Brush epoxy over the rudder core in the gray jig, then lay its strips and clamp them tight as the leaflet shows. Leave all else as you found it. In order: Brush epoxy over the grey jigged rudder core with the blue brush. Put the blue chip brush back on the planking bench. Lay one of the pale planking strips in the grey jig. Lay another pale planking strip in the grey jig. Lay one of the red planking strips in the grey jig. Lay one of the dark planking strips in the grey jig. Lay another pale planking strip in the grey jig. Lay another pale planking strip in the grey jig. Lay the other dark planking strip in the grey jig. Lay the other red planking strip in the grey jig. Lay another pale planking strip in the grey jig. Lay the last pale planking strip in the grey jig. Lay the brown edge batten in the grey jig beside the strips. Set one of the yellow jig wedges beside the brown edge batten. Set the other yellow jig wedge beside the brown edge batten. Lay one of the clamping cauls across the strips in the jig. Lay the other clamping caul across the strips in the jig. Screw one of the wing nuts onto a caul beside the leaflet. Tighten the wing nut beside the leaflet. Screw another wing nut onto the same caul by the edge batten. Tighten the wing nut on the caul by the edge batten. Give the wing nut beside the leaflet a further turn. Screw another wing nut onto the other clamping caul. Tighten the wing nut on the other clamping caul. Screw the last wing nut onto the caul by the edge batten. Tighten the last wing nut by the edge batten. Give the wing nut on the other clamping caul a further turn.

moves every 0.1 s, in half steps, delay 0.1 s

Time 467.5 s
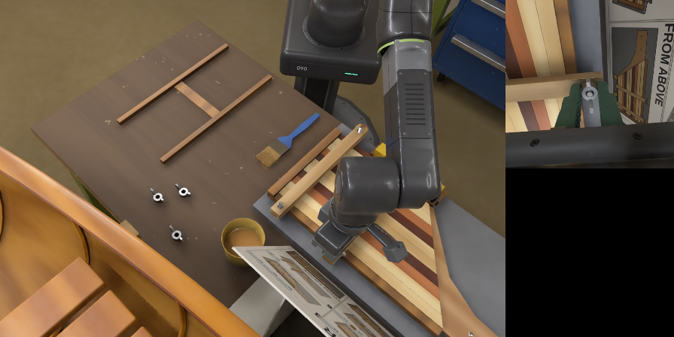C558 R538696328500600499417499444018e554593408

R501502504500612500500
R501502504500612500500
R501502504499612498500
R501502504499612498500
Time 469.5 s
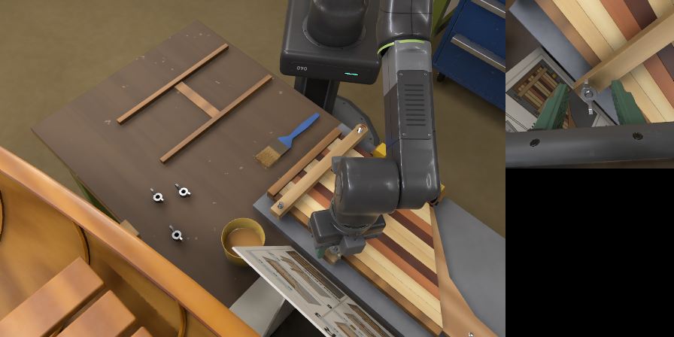C558 R538697328500600500598500521050e555593408

hold
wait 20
R501498502500454500500
R501498502500408500500
R499498502500390500500
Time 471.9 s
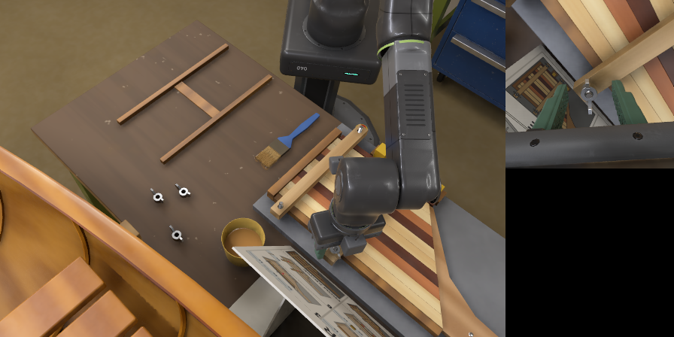C558 R538697328500600500590500543050e554593408

R499498502500390500500
R501500502500390500500
R501500502500390500500
R501498502500390500500
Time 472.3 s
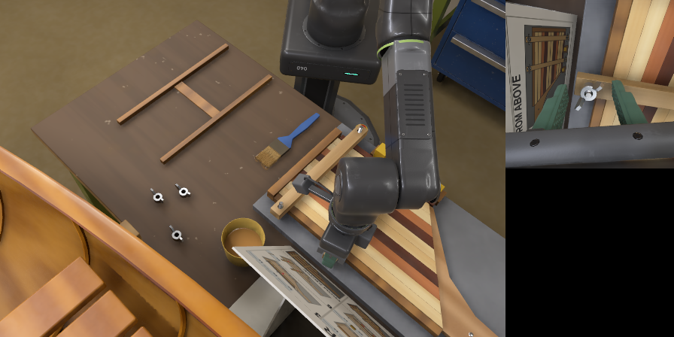C558 R538697328500600500528500596050e554593408

R499498502500390500500
R498498501500390500500
R500498500500390500500
R501498502500388500500
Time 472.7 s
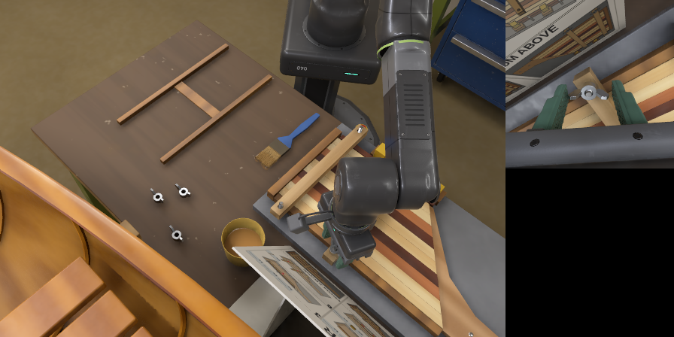C558 R538697328500600500448500586050e554593408

R501498502500388500500
R499498502501390502500
R499500502501390502500
R501500502500390500500
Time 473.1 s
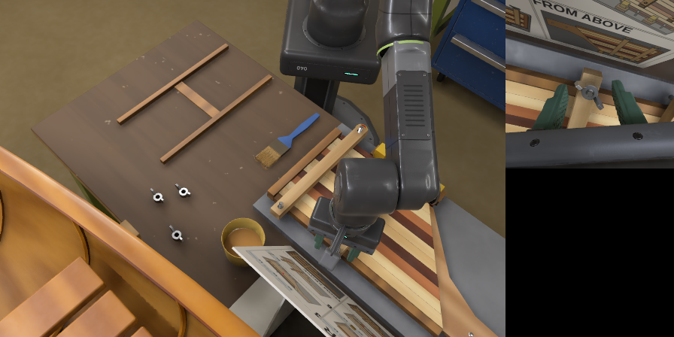C558 R538697328500600500402500519050e554593408

R501498502500390500500
R501498502500390500500
R501498502500390500500
R499498502500390500500
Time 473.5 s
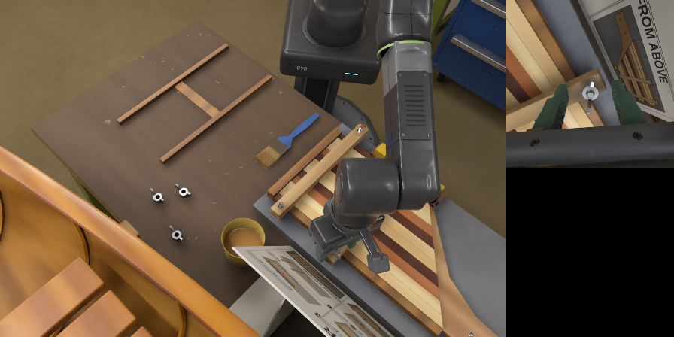C558 R538697328500600500420500440050e554593408

R499498502500390500500
R501498502500390500500
R501498502500390500500
R501498502500390500500
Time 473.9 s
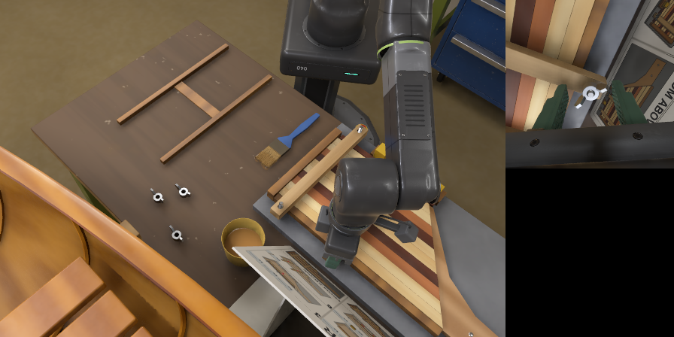C558 R538697328500600500491500400050e554593408

R499498502500390500500
R501500502500390500500
R501500502500390500500
R500498500498388501500
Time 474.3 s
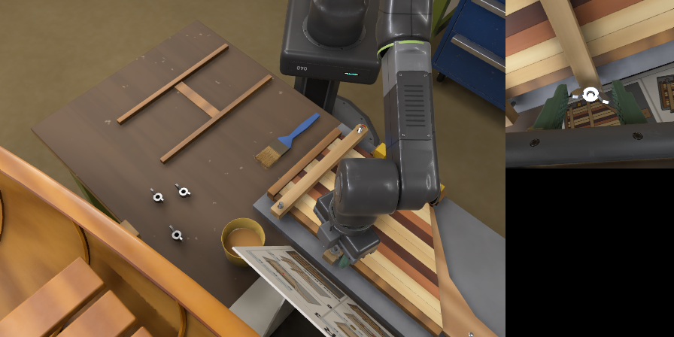C558 R538697328500600500568500427050e555593408

R498498501498396501460
R499496502500436500460
R499496502500476500460
hold
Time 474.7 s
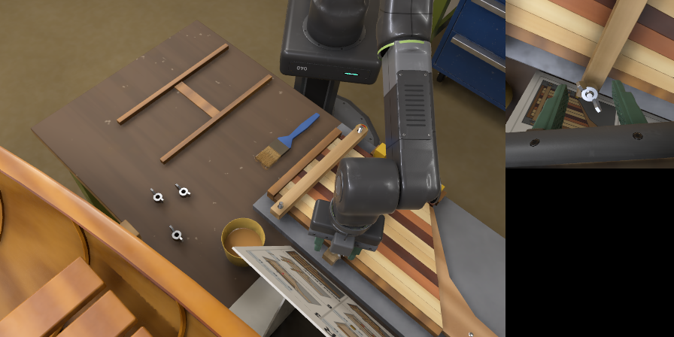C558 R538696328500600500598500478044e554593408

R501498502500500500467
hold
hold
hold
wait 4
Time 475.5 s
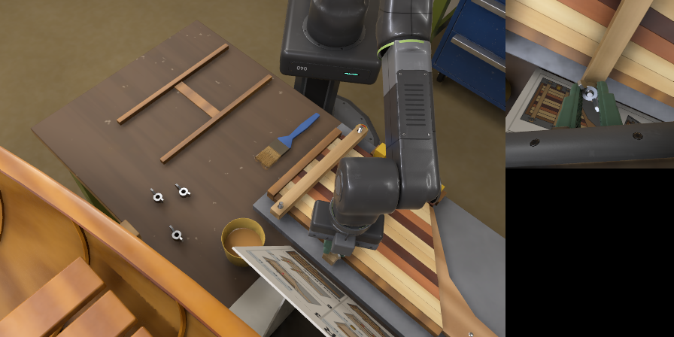C558 R538696328500600500598500479016e554593408

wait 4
R501498502500546500504
R501498502500592500500
R501498502500610500500
R501498502500610500500
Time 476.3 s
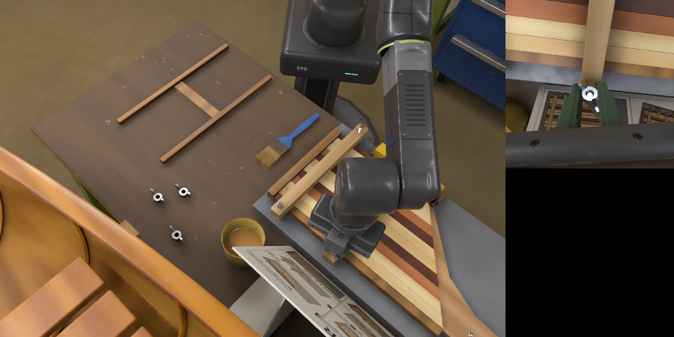C558 R538696328500600500572500431016e554593408

R501498502500610500500
R501498504499610498500
R501498504499612498500
R499498504500612500500
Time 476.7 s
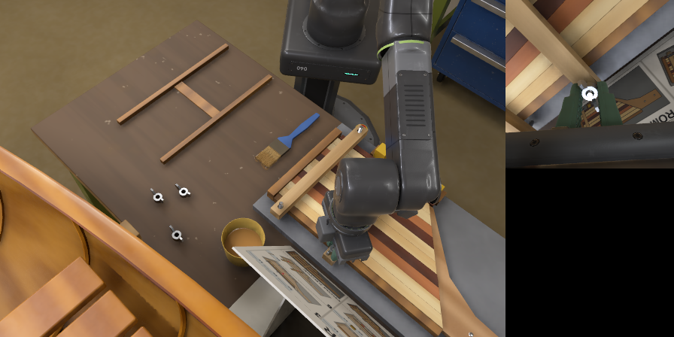C558 R538696328500600500497500400017e554593408

R499498504500610500500
R499498504500610500500
R499498504500612500500
R501498504500612500500
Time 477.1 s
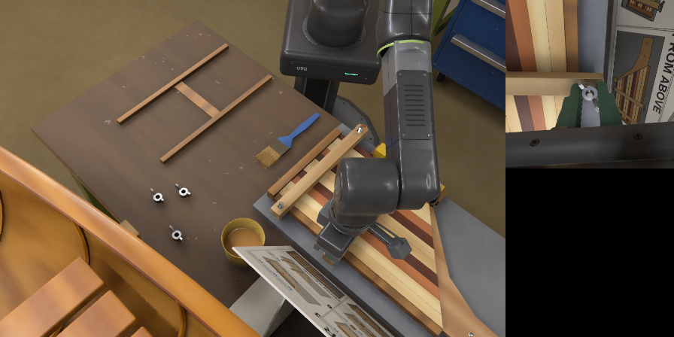C558 R538696328500600499424499435017e554593408

R501498504500610500500
R501498504500610500500
R501498504500610500500
R501498504499610498500
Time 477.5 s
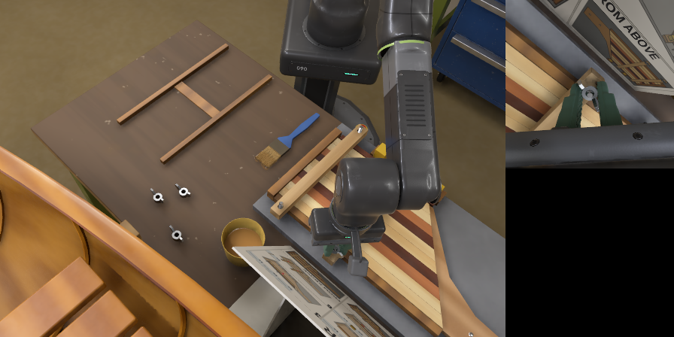C558 R538696328499600499401499513017e555593408

R501498504499610498500
R501498504499612498500
R501498504499612498500
R501498504499610498500
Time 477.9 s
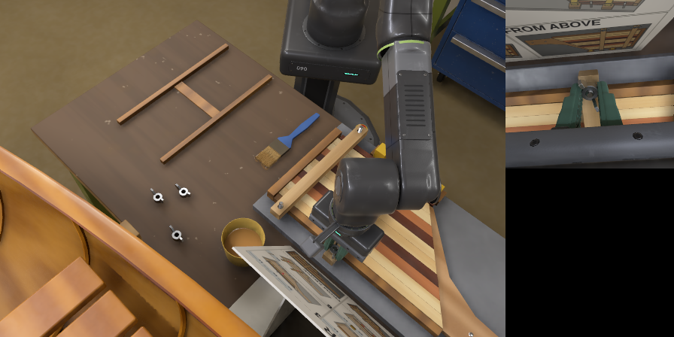C558 R538697328499600499443500582017e554593408

R501498504499610498500
R501498504499612498500
R501498504500612500500
R501496504500610500500
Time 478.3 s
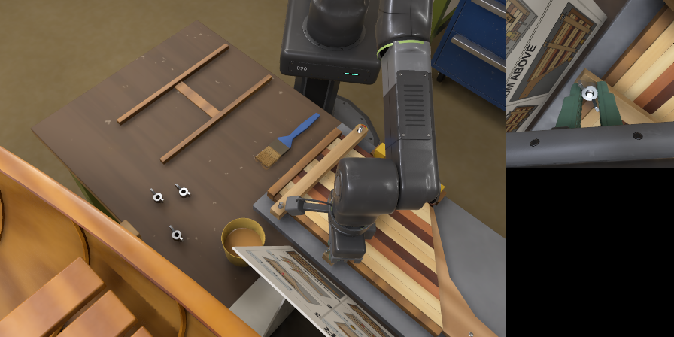C558 R538697328499600500524500597017e554593408

R501496504499610498500
R501496504499610498500
R501496504500610500500
R501496504500604500533
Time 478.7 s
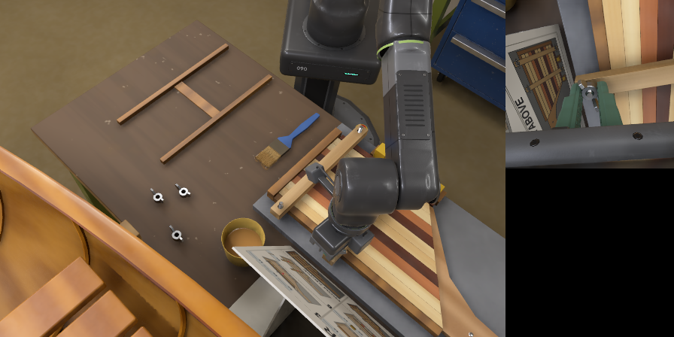C558 R538697328500600500588500548017e554593408

R501496504500564500500
hold
hold
hold
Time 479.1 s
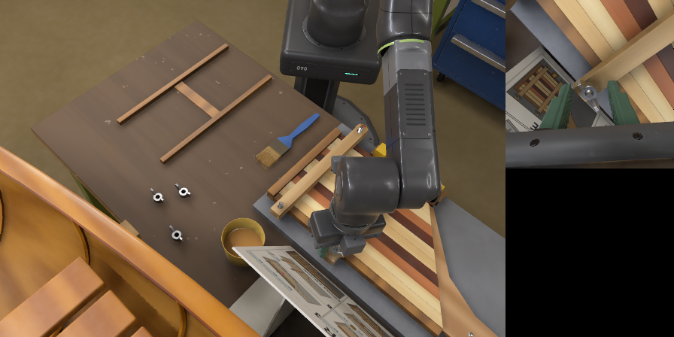C558 R538696328500600500598500522050e555593408

R500500500
hold
hold
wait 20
R499498502500454500500
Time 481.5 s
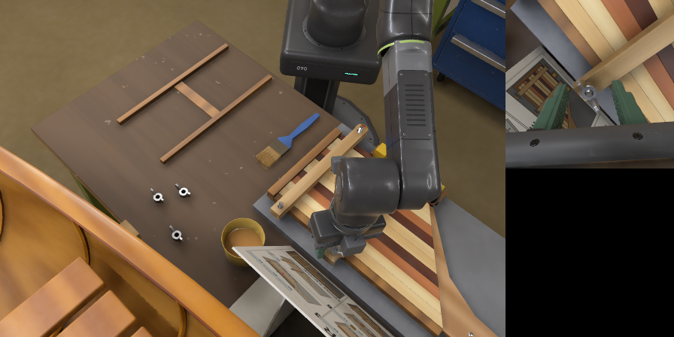C558 R538696328500600500598500522050e555593408

R499498502500408500500
R501498502500392500500
R501498502500390500500
R501498502500388500500
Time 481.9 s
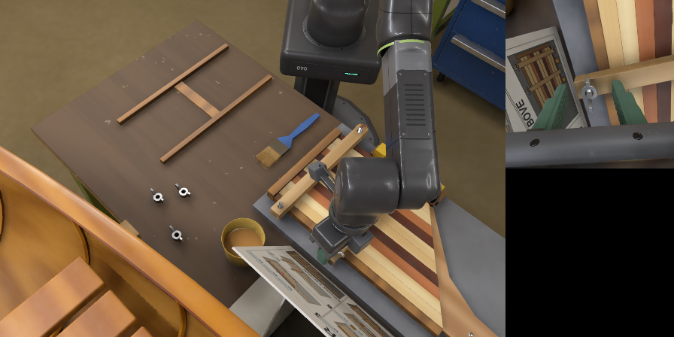C558 R538696328500600500564500577050e554593408

R499500502500390500500
R501500502500390500500
R501498502500390500500
R501498502500390500500
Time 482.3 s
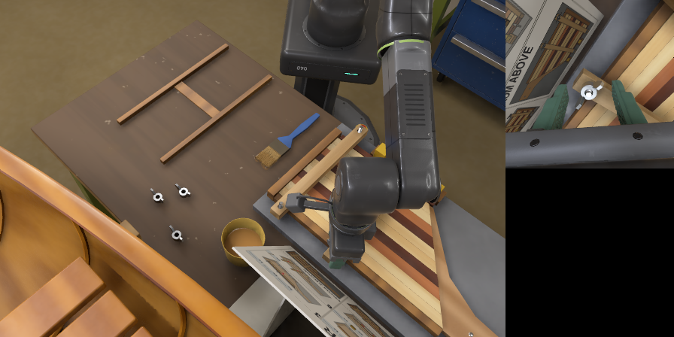C558 R538696328500600500486500599050e554593408

R499498502500390500500
R499498502500390500500
R501498502501390502500
R501498502501390502500
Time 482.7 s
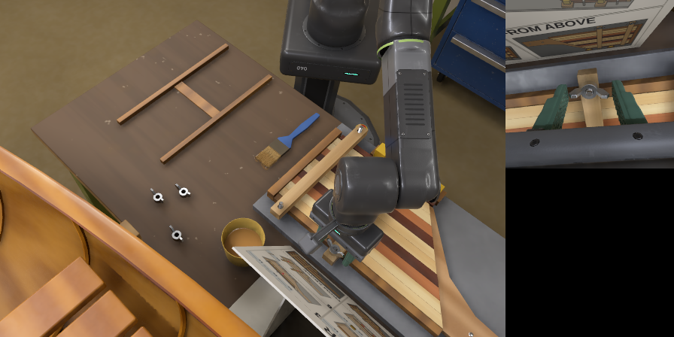C558 R538696328500600499417500556050e554593408

R501500502500388500500
R499498502500390500500
R499498502500390500500
R501498502500390500500
